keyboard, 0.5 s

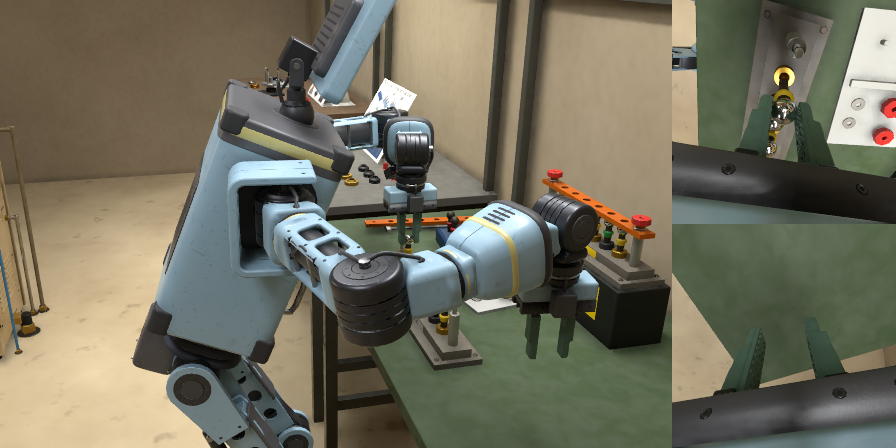R 322 550 909, 0 100 1, 100 0 7, 38. L 164 584 1446, 0 100 1, 97 0 24, 23. Base. Camera 731, 0 36 93, 100 0 0

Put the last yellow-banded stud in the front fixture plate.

L> f14 s1 x23
